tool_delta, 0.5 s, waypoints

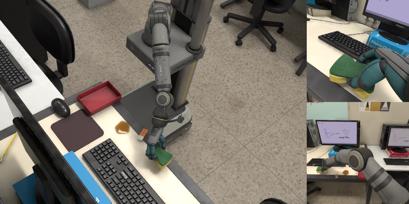R 164 1158 678, 33 87 -38, -69 -6 -73, 35, tips 13 17 104, 18 63 105, 4 66 105. Camera 1218, 9 77 63, 99 -12 0

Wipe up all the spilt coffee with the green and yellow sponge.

R439494475522501469491t500501500i500499500m500496499
